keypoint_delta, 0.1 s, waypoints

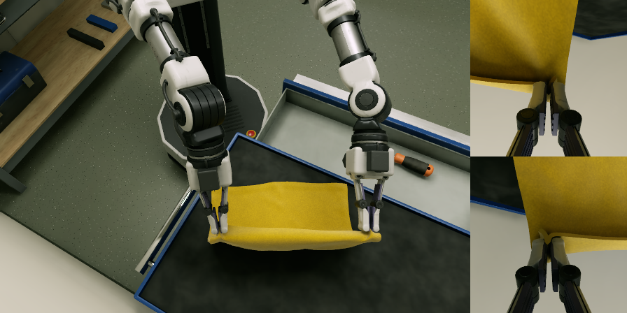R -63 641 213, 9 77 -63, 99 -3 10, 3. L 207 644 210, -6 40 -91, 100 10 -3, 3. Camera 1766, -5 88 48, 100 5 0

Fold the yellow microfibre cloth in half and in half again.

R500516523503500500494500500 L497499515499532517508533516
